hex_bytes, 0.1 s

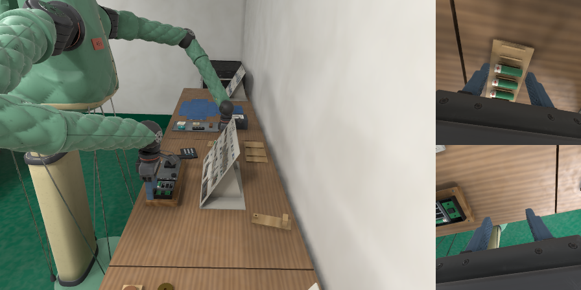R -207 563 822, 0 100 0, 0 0 -100, 60. L 65 711 1581, 0 100 0, -13 0 -99, 64. Base. Camera 745, 1 42 91, 100 -3 0

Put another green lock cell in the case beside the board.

80080080080080080074C8008008008008008006B6800800800
